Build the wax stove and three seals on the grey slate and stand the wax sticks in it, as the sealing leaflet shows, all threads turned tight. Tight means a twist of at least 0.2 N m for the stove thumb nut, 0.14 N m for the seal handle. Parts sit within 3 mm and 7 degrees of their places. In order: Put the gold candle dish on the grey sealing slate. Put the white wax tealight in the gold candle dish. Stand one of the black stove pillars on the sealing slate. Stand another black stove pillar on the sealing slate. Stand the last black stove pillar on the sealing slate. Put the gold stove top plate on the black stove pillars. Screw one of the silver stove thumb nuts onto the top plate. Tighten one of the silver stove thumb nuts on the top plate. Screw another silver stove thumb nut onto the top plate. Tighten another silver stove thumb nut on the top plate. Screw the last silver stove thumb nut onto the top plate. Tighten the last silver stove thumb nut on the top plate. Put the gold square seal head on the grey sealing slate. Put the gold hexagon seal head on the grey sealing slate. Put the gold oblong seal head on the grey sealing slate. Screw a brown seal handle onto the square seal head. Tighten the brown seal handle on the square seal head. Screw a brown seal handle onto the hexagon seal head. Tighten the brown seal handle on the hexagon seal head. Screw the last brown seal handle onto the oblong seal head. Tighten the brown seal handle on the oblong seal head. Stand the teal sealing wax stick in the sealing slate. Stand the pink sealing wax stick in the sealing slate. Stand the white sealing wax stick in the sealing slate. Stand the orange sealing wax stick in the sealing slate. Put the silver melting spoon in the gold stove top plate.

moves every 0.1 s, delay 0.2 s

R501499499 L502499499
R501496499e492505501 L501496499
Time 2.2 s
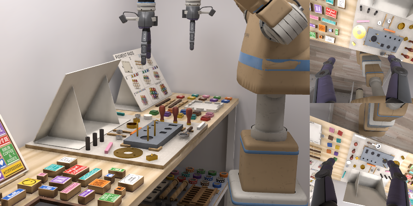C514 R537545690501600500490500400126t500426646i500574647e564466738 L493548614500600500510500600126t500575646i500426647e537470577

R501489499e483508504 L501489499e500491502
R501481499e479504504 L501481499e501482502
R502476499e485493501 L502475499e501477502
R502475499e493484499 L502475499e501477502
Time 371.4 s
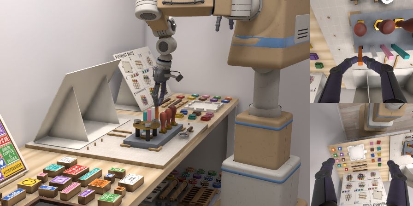C514 R580534766501600500444500417126t500426646i500574647e622461799 L504604686487599510458503409007t500509646i500486647e496506638

L501506500
hold
hold
hold
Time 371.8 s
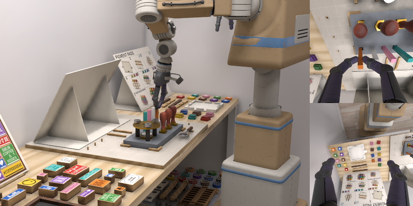C514 R580534766501600500444500417126t500426646i500574647e622461799 L504606686487599510458503409007t500509646i500486647e496508638

L501495499
L501490499
L501485500
L501483500
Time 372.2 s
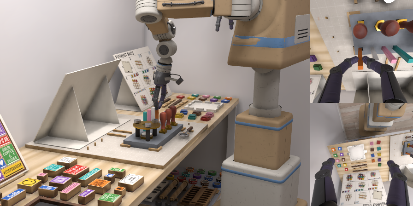C514 R580534766501600500444500417126t500426646i500574647e622461799 L504605686487599510458503409007t500509646i500486647e496507638

L501485499
L501490500
L501496500
L501501499
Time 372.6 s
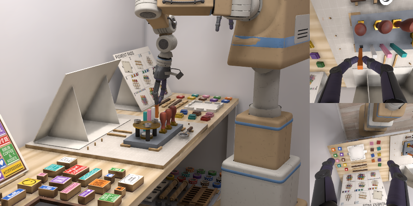C514 R580534766501600500444500417126t500426646i500574647e622461799 L504599686487599510458503409007t500509646i500486647e496504637

L501502499
hold
hold
hold
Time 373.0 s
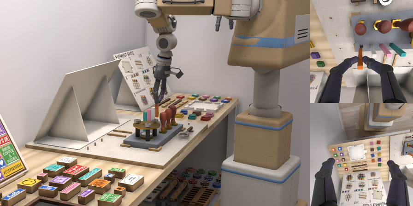C514 R580534766501600500444500417126t500426646i500574647e622461799 L504600686487599510458503409007t500509646i500486647e496504637

L501501500
L501504500499499500500
L501505500498499500500
L501505500498498500500
L501505500
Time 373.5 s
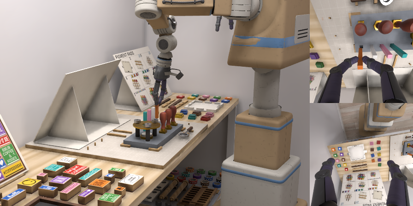C514 R580534766501600500444500417126t500426646i500574647e622461799 L504602687487599508459502409007t500509646i500486647e496505639

L501505499499499500500
L501504499
L501504499
L501504500
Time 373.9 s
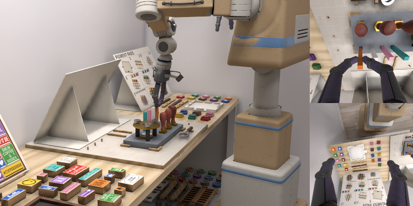C514 R580534766501600500444500417126t500426646i500574647e622461799 L504604686487599506461501408007t500509646i500486647e496507640

L502504500
L502504500
L501504499
L501505499
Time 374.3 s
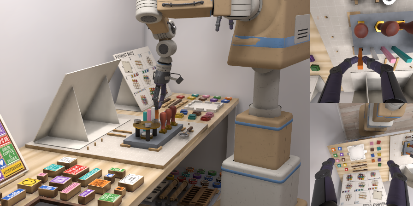C514 R580534766501600500444500417126t500426646i500574647e622461799 L504607687487599506461501408007t500509646i500486647e496509641

L501505499
L501505499
L501504500
L501502500
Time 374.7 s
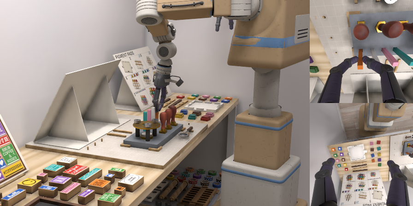C514 R580534766501600500444500417126t500426646i500574647e622461799 L504610686487599506460500408007t500509646i500486647e496510641

Li500513494
hold
hold
L501498499499501500500t500497499i500507498
L501498499499502500500t500501500i500500501
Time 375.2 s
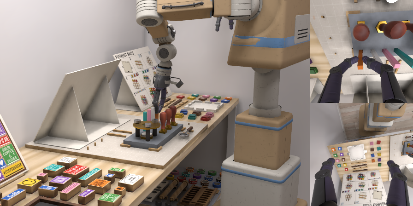C514 R580534766501600500444500417126t500426646i500574647e622461799 L504610686487599506460501408007t500509646i500486647e496511641

L501498500t500502500i500498500
L501496500t500504500i500496500
L501490500t500508500i500494499
L501484499500499500500i500496499
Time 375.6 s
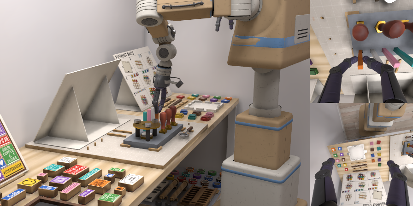C514 R580534766501600500444500417126t500426646i500574647e622461799 L504610686487599506459500409012t500512646i500484647e496511641

L501477499i500499499
L503473499500501500500
Re500501500 L508475495498510500500i500501500e500480498
L516481491496521499500
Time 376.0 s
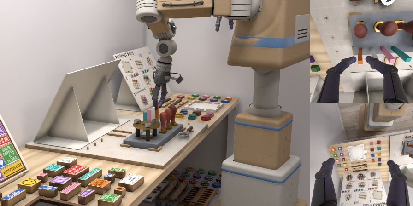C514 R580534766501600500444500417126t500426646i500574647e622461799 L504603686487599506459500409022t500519646i500480647e496505640

L525489487495534499500
L530497484494544498500
L533502482494549498500
L535505481494551497500e501502506
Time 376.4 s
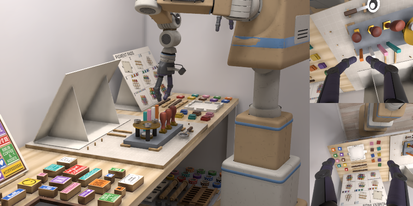C514 R580534766501600500444500417126t500426646i500574647e622461799 L513597682490599505424496435022t500519646i500481647e496501639

L535507481495550497500
L535510482495550496500
L530518484496543497500
L525526486498536497500
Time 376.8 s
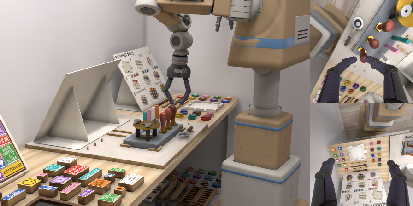C514 R580534766501600500444500417126t500426646i500574647e622461799 L527600674497600502400497502022t500519646i500481647e496503642

L516531491499523498500
L509531495500512499500
L504525498
L502518499
